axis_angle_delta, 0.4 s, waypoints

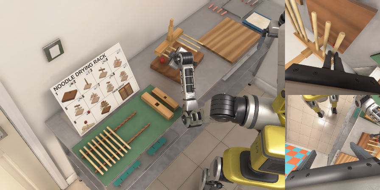R 340 29 445, 0 0 -100, 0 100 0, 110. L 502 446 143, 63 33 -70, -77 40 -50, 9. Base. Camera -570 426 1253, 58 10 -81, 17 -99 0

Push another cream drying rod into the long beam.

right position: 0.0 0.0 0.0
left position: 0.0 0.0 0.0; rotation: -0.07 -0.05 -1.00 0.2; gripper: 2.4
base: 0.0 0.0 0.0
